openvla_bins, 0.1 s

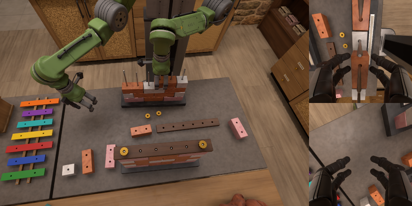R -316 9 753, 12 45 88, 96 19 -23, 48, tips 18 -32 147, 18 32 146, -18 33 147, -18 -32 147. L 25 -101 736, -1 47 88, -5 -88 47, 49, tips 18 32 146, 18 -32 146, -18 -33 146, -18 32 146. Base. Camera 782, 2 -48 -88

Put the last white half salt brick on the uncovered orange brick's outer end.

128 128 128 128 128 128 98 128 128 128 128 128 128 128 128 128 128 128 128 128 125 122 128 128 128 99 128 128 128 128 128 128 128 128 128 128 128 128 128 128 128
